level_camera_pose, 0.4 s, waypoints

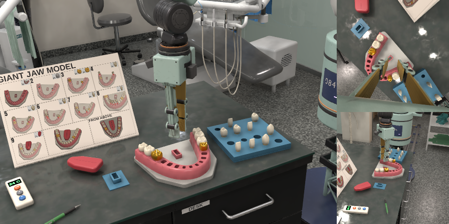R -9 581 1059, -2 100 -1, 42 1 91, 36. Base. Camera 689, -3 45 89, 100 6 0
R498645515498600499542501591036 B500500500

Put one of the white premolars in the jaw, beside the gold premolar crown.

R521646527500600501500499600036
